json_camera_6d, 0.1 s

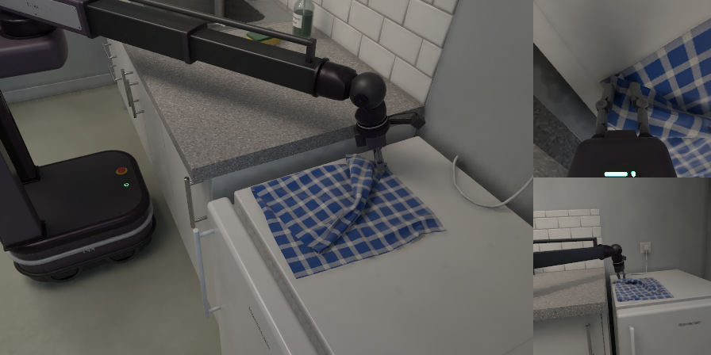R 259 -32 956, 29 73 62, -5 66 -75, 22. Camera 1473, 3 -75 -66
{"arm": {"position": [0.259, -0.032, 0.956], "rotation": [0.955, -0.193, -0.227, -0.045, 0.660, -0.750], "gripper": 0.022}}

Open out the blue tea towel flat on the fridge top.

{"arm": {"position": [0.258, -0.037, 0.952], "rotation": [0.921, -0.261, -0.290, -0.045, 0.666, -0.744], "gripper": 0.022}}
